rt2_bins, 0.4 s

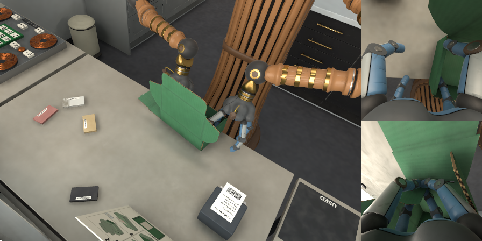R 596 -93 20, 41 10 -91, -40 91 -8, 2, tips 0 -12 177, 9 -2 177, -3 9 178, -12 0 178. L 601 170 66, 39 0 -92, 69 -67 29, 133, tips 0 84 177, 70 0 179, 0 -69 179, -69 4 179. Base. Camera 1225 288 871, -56 -29 -78, -57 82 10

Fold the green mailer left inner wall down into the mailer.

0 128 128 128 128 128 128 255 128 128 128 128 128 128 128 128 128 128 128 128 126 130 124 129 130 129 102 128 124 128 122 128 127 128 134 127 134 128 127 128 128 128
